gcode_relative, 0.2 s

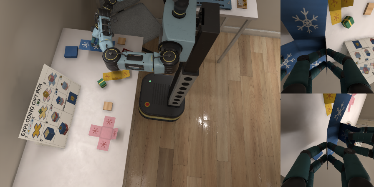R 522 -83 975, 28 74 -61, -1 64 77, 0, tips 19 -6 130, 19 6 130, -19 6 130, -19 -5 130. L 518 28 992, 29 33 -90, -2 94 34, 0, tips 19 3 130, 19 -9 130, -19 -8 129, -19 4 130. Base. Camera 165 760 2118, 3 -37 -93, -99 -13 2

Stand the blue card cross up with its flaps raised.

T2 G91 G1 X0.1 Y6.1 Z0.4 A-6.9 B-0.5 C0.0 S0.2
